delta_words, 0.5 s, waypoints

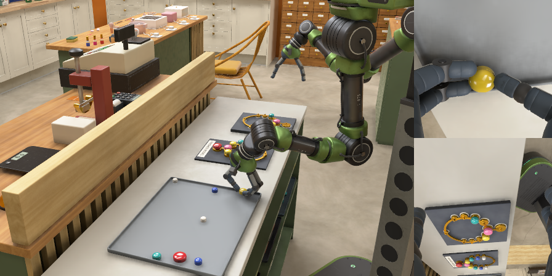R 391 616 2105, -8 97 -25, 95 0 -32, 126, tips 0 -75 146, 12 74 147, -12 74 147. L 117 774 1289, 1 100 -2, -83 2 56, 19, tips 0 19 129, 12 -15 130, -12 -19 130. Base. Camera 1608, 0 41 91, 100 0 0

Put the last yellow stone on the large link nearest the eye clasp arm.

R right 0 L right 28 up 3 near 38 ccw 11 close 15t500497499i500502499m500503499 B500500500
